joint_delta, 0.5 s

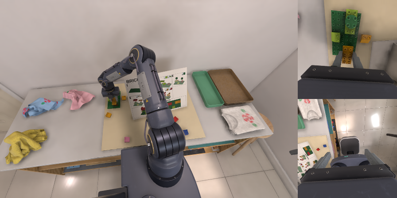R joints -32 28 22 77 -22 93 55, 375 32 485, 0 0 -100, 0 -100 0, 110. L joints 100 50 -36 78 51 50 -64, -200 626 72, 0 0 -100, 100 -2 0, 31. Torso joints 590. Base. Head 82 55. Camera -19 74 833, 8 57 -82, 99 -14 0

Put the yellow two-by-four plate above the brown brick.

L498501501501501497501469 B500500500
